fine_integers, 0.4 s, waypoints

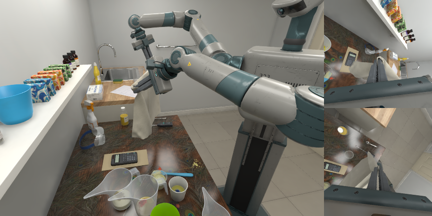R -2 -696 1256, -22 29 -93, -87 37 32, 7. L 378 -492 1251, -2 -82 -57, -26 -54 80, 3. Camera 862 -38 1508, -73 -50 -46, -56 83 0
-159,-69643,125591,16471,-25741,-5686,707,37795,-49190,125105,21581,-3008,1301,275

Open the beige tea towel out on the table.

323,-69293,125485,16416,-25536,-5432,565,38655,-48801,125085,20943,-6712,3559,479
